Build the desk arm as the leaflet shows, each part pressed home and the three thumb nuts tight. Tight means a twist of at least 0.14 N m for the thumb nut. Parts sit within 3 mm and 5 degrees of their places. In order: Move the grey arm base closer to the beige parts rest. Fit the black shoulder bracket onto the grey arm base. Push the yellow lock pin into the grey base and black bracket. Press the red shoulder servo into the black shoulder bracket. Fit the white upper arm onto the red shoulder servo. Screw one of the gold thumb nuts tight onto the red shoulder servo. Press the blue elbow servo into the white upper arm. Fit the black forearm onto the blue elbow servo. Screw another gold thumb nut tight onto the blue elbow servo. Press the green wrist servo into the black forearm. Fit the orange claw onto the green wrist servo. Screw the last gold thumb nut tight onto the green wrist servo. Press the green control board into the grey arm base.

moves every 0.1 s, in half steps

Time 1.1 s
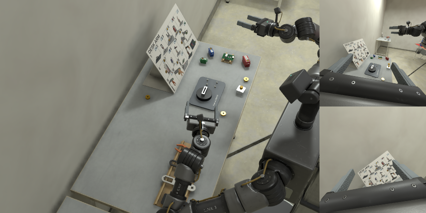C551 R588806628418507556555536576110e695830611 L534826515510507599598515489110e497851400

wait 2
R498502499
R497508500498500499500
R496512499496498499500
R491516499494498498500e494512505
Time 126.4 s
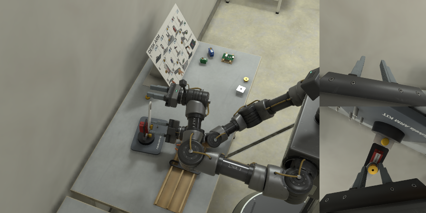C551 R476883529403497525478558422034e597884544 L478817529403496524522525594044e519818449

R500498500506500499500
R500498500543500489500
R498498499581502480500
R498500499598504478500
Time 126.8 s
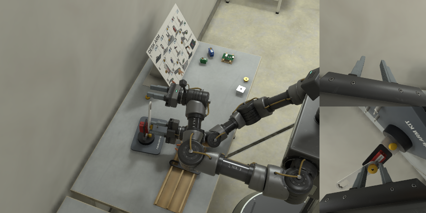C551 R476883529403497524485587453034e595881546 L478817529403496524522525594044e519818449

R500500500599504476500e476466530
R500500500599504476500
R500498500599502476500
R500500500599502476500
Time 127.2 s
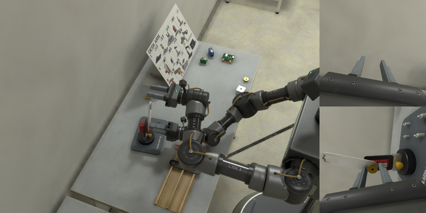C551 R476883529403497524501599517034e591874552 L478817529403496524522525594044e519818449

R500500500599502476500
R500500500599504476500e474452518
R500498500599504476500
R498498499599502476500
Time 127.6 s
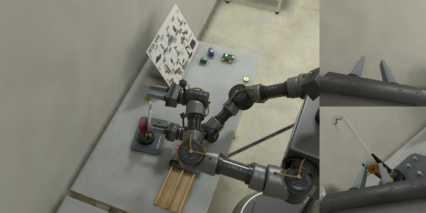C551 R476883529403497524518558580034e585864557 L478817529403496524522525594044e519818449

R500500497599502476500
R501500498599504476500
R501500498599504476500
R500500500598502475500
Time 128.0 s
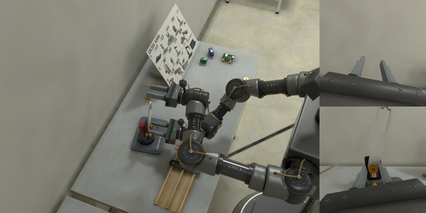C551 R476883528403497524524483596034e580854558 L478817529403496524522525594044e519818449

R500500500599502476500
R500500500599504476500
R500500500598504475500
R500498500599502476500
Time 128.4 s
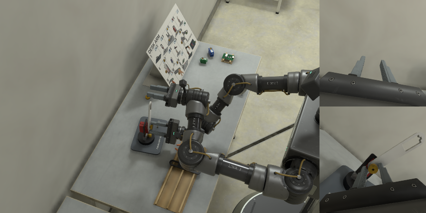C551 R476883529403497524515413548034e576841556 L478817529403496524522525594044e519818449

R501500498591502477466
R500500500558502485500
R500500500519502494500
hold
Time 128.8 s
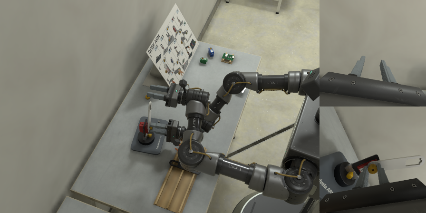C551 R476882529403497524507401514024e574835554 L478817529403496524522525594044e519818449

R500500500492500501500
R500502500456498510500
R500502500417498519500
R500502500402498522500
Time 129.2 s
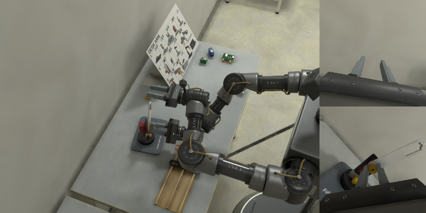C551 R476882529403497524514411544024e575839556 L478816529403496524522525594044e519818449

R500502500399496523500
R500502500398496524500
R500502500396496523500
R500502500398496524500
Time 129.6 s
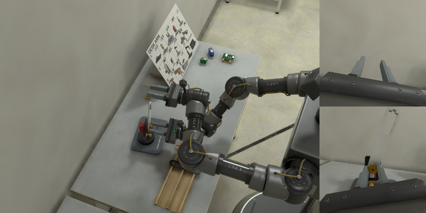C551 R476882529403497524524479595024e579850558 L478817529403496524522525594044e519818449

R498502499399496523500
R498502499398496524500
R500502500399498523500
R500502500399496523500
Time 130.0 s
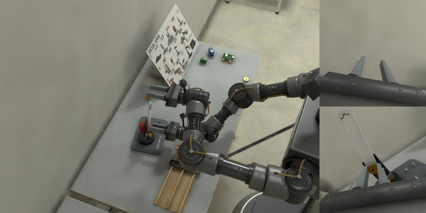C551 R476882529403497524519554582024e584862557 L478816529403496524522525594044e519818449

R498502499398496524500
R498502499398498524500
R498502499398496524500
R498500499398496524500e523538479
